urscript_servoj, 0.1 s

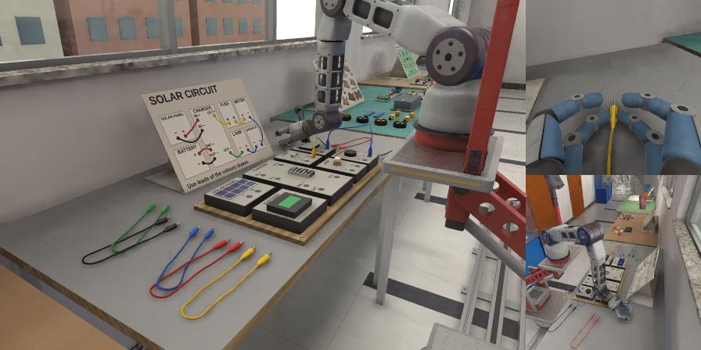R joints 25 66 114 -5 -63 90, 849 -264 28, 84 -30 -45, -33 -94 0, 22, tips 18 -20 130, 18 18 128, -18 11 145, -18 -12 145. Torso joints 498. Base. Camera 128 991 451, 51 -78 -37, -84 -55 -1
servoj([0.4359, 1.1471, 1.9881, -0.0926, -1.1009, 1.5662])
rq_move(211)
set_thumb([0.018, -0.020, 0.130])
set_index([0.018, 0.018, 0.128])
set_middle([-0.018, 0.011, 0.145])
set_ring([-0.018, -0.012, 0.145])
set_torso([0.498])
set_base([0.000, 0.000, 0.0000])

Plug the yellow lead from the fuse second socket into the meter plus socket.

servoj([0.4208, 1.1093, 2.0139, -0.0528, -1.0808, 1.4917])
rq_move(210)
set_index([0.018, 0.017, 0.128])
set_middle([-0.017, 0.003, 0.142])
set_ring([-0.020, -0.004, 0.142])
set_base([0.000, 0.000, 0.0001])
